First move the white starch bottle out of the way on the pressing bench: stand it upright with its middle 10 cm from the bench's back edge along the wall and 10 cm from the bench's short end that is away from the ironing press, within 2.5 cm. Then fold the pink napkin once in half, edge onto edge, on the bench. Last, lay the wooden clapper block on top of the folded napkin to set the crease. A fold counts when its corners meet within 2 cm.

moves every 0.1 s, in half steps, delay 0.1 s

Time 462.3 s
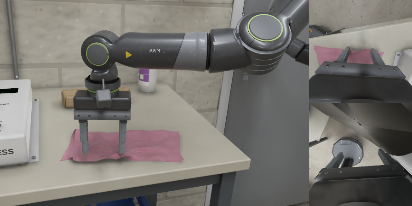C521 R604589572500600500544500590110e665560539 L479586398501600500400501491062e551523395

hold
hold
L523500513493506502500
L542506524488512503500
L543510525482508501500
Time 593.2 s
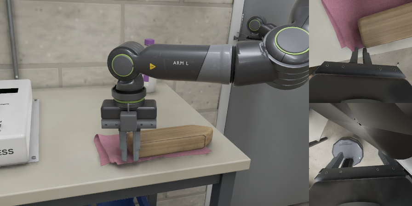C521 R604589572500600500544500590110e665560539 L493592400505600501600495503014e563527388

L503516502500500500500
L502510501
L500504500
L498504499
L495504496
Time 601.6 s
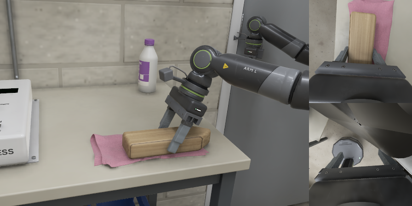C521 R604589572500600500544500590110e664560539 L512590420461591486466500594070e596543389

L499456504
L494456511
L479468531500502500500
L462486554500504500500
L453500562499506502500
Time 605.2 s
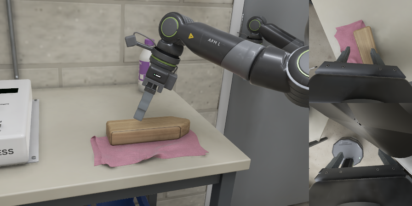C521 R604589572500600500544500590110e664560539 L496575426466594497511507599064e575535388

L488502476494536491500
L489502474494536491500
L489502474495536494500
L491504476495536494500
L491502476494536491500
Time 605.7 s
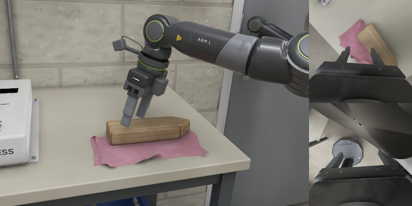C521 R604589572500600500544500590110e664560539 L492577418474597503545510589064e572528383

L489502474494534491500
L491502473493536492500
L491504473493536492500
L491502473494536491500
L489502474494536491500
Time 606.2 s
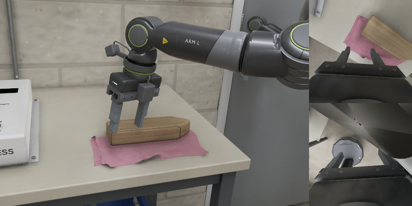C521 R604589572500600500544500590110e664560539 L489578411484599505573509568064e567525383

L491502473493536492500
L491502473493536492500
L491502473493536492500
L491504473494536491500
L491510473494536491500
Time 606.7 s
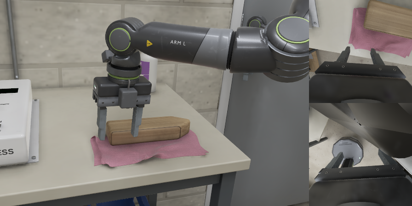C521 R604589572500600500544500590110e665560539 L485580403494600503592504538064e561523385

L491518476495534494500
L495532484495524496500
L499542492497512498500
L502544497
L502536501
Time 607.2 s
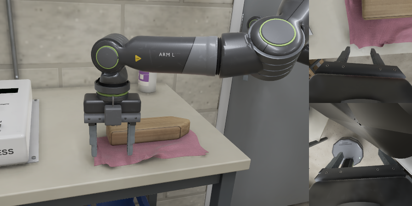C521 R604589572500600500544500590110e665560539 L483588398500600501599500517064e556524392

L503518500
L503504500
hold
hold
L503502502
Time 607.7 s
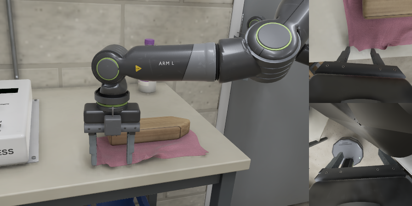C521 R604589572500600500544500590110e665560539 L483592398500600500599500517064e556526394

L502508504500498500500
L503508502
L502506501
L503504500
L502502501
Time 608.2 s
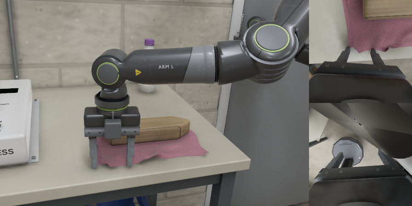C521 R604589572500600500544500590110e665560539 L483595398500600500598500518064e556527395

hold
L504502501
L504502501500500500496
hold
hold
hold
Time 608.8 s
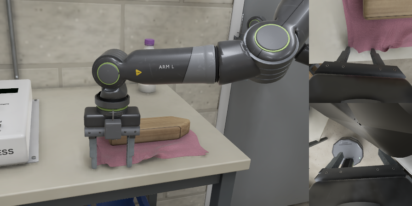C521 R604589572500600500544500590110e664560539 L483595398500600500598500518064e556527395

hold
hold
L503502500500500500496
hold
L500502500500500500496
L498502499500502500500
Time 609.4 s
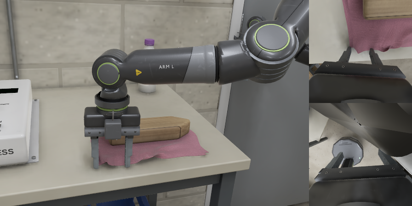C521 R604589572500600500544500590110e664560539 L483595398500600501598500517056e556527395

L498502499500502500497
L498502499500502500500
L498502499500502500496
L498502499500502500500
L500502497498502499500
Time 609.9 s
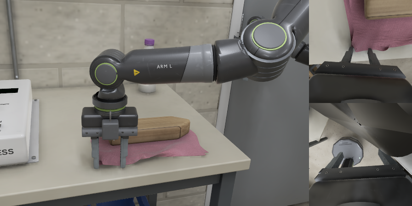C521 R604589572500600500544500590110e664560539 L482595398500600501599500516045e554526396

L500502497497504500500
L500502500
hold
hold
hold
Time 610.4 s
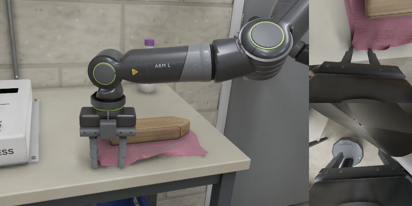C521 R604589572500600500544500590110e664560539 L481595397500600500599500514046e553526397

L504502501
L507502500
L509502502
L510502503500500500495
L512502501
L512502501
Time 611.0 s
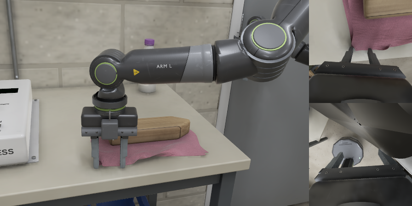C521 R604589572500600500544500590110e664560539 L482595398500600500599500513045e554526396

L512502501
L510502503
L510502503
L510502503
hold
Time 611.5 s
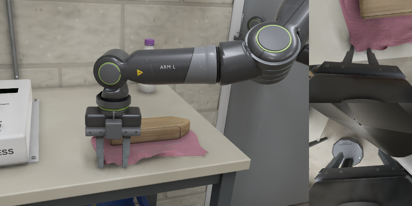C521 R604589572500600500544500590110e664560539 L484595398500600500599500514040e556527395

L506502499
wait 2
L506500499
L506496499
L503494500
L501490498500500500504
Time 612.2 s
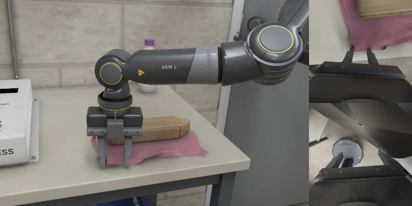C521 R604589572500600500544500590110e664560539 L485595398500600500599500514040e557527394

L502482494500498500500
L507476488500494500490
L514470491500486500473
L521468496500478500500
L525470504500474500500
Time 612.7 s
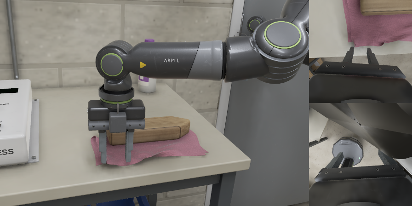C521 R604589572500600500544500590110e665560539 L486589396500600500598500521040e558525390

L525476507500476500500
L515486506500486500500
hold
hold
hold
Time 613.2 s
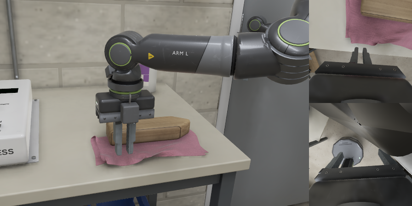C521 R604589572500600500544500590110e665560539 L490585397500600500594500535013e562523386

hold
hold
L504512505502502501500
L506528509502504501500
L506534509500504500500
L504530508500504500500
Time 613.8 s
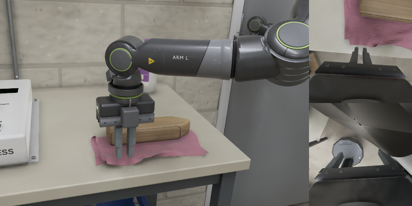C521 R604589572500600500544500590110e665560539 L490589398500600501594500533013e562525387

L504524508500504500500
L503518502
L503510502
hold
L500502500
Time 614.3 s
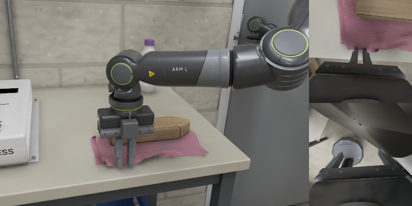C521 R604589572500600500544500590110e665560539 L490595399500600501595500531013e562528390

L497502498
L494502498
L492502497
L492502497
L495502496
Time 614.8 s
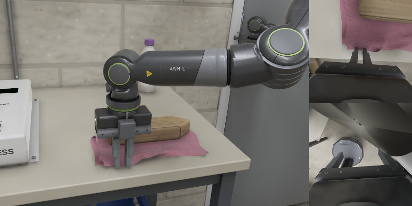C521 R604589572500600500544500590110e664560539 L489595399500600501595500531013e560528391

hold
L501502498
hold
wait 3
L498502499
L495502496
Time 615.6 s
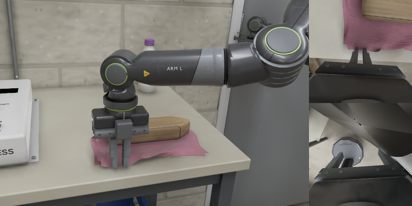C521 R604589572500600500544500590110e664560539 L487595398500600501595500531013e559528392

L494502498
L492502497
L492502497
L494502498
hold
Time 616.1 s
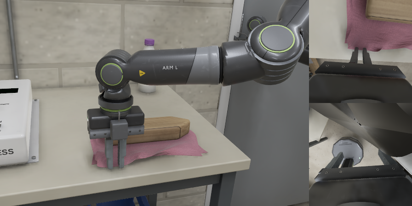C521 R604589572500600500544500590110e664560539 L485595398500600501595499531013e557527394

hold
L501502498
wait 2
L504492498
L507480498
L513466500
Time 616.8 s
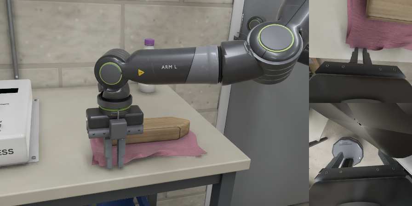C521 R604589572500600500544500590110e664560539 L485594398500600501595499531013e557527394

L525458504
L547464508
L563474513
L574480518
L581486522500500500500
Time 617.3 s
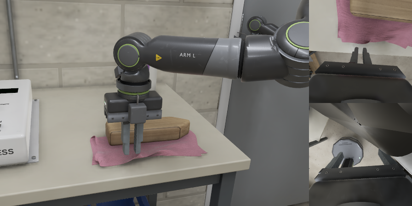C521 R604589572500600500544500590110e665560539 L496585400500600500595500531013e565524384

L583488520
L579488522
L562490517
L546494512
L525496507
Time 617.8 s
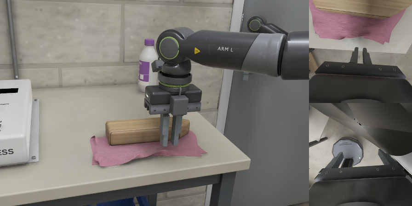C521 R604589572500600500544500590110e664560539 L515583405500600500595500531013e580521373

hold
hold
hold
hold
L502476501500498500540
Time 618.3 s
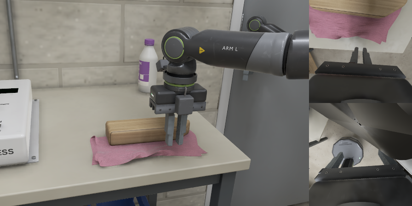C521 R604589572500600500544500590110e664560539 L517583405500600500595500531013e581520371

L499456504500494503540
L498454513504484505540
L494462521504472508540
L490474523504468508540
L487486523506466509540
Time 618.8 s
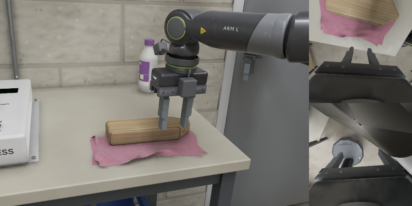C521 R604589572500600500544500590110e664560539 L515573409495600502589503545050e579513368

L488494526506466509540
L491498526506466509529
L490500523504466511500
L490500523504468511500
L490500523506468509500
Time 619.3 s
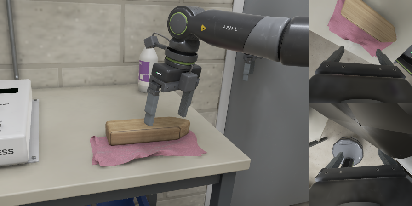C521 R604589572500600500544500590110e664560539 L511573415485599504569508572100e579516370

L489500524506466509500
L489500524506466509500
L490500523506468509500
L491500521506466509500
L490500523504466511500
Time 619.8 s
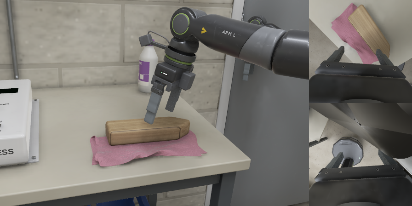C521 R604589572500600500544500590110e664560539 L508573421476597502542508590100e579524375

L490500523503468510500
L490500523504468508500
L490500523506466509500
L491500521504466511500
L491500521504468511500
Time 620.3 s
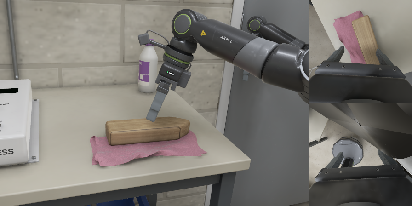C521 R604589572500600500544500590110e664560539 L504574427467594497510506599100e579533384

L491498521506468509500
L490500523506466509500
L491500521504466508500
L493500520504470508500
L495500516502476507500
